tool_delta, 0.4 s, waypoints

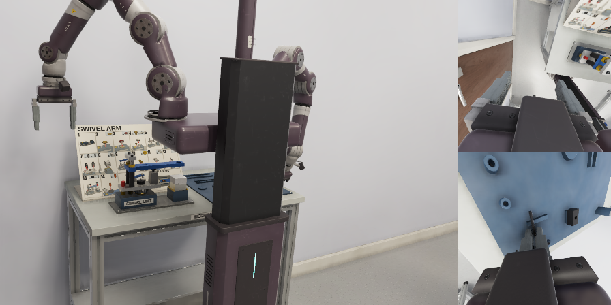R 228 532 1680, -28 86 43, -44 -51 74, 10. L -532 239 1229, 0 100 -1, 86 1 51, 94. Base. Camera 551, 2 23 97, 100 -7 0

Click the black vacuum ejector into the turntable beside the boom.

R500504483506495498500 L500500500499500500500 B500500500
